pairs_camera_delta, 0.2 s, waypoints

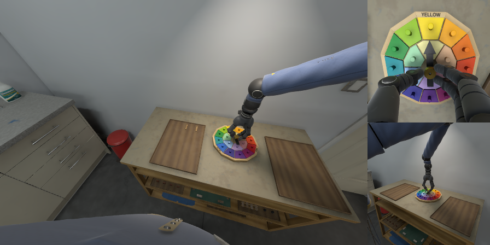R 350 88 811, 0 71 70, 100 5 -6, 22, tips 0 -23 177, 15 22 178, -15 22 178. Base. Camera 712, 0 -71 -70

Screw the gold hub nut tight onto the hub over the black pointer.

position x=+0 y=+0 z=+1 rotation rx=+0.0 ry=+9.3 rz=+9.3 grip=-17 thumb thumb_x=+0 thumb_y=+5 thumb_z=-2 index index_x=+0 index_y=-3 index_z=-2 middle middle_x=+0 middle_y=-4 middle_z=-2 | base forward=+0 left=+0 turn_left=+0.0
